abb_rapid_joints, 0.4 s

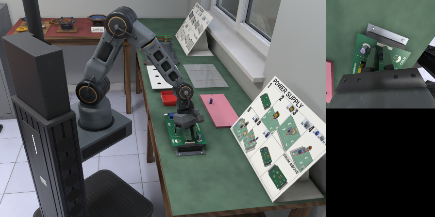R joints 60 18 123 -30 26 66, 235 -384 57, -6 -34 -94, -99 16 0, 14. Torso joints 402. Base. Camera -571 -924 790, 64 55 -53, 67 -74 5
MoveAbsJ [59.7,17.9,123.2,-30.5,26.3,65.7], vmax, fine, tool0;
g_MoveTo 14.4;
Set_torso [401.7];
Set_base [0.0,0.0,0.0];

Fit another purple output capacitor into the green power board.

g_MoveTo 29.4;
Set_base [0.1,0.0,0.0];
